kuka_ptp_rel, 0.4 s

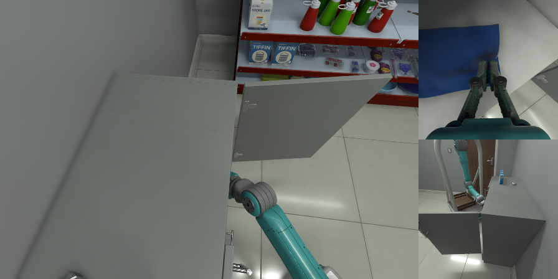R joints 8 9 85 21 -47 152, 977 -39 659, 75 16 -64, 20 -98 0, 3. Camera 779 86 1369, 39 -26 -88, -61 -79 -4

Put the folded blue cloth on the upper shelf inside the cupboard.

PTP_REL {A1 0.12, A2 1.22, A3 -5.84, A4 1.88, A5 4.07, A6 -2.59}
GRIP(17.3)
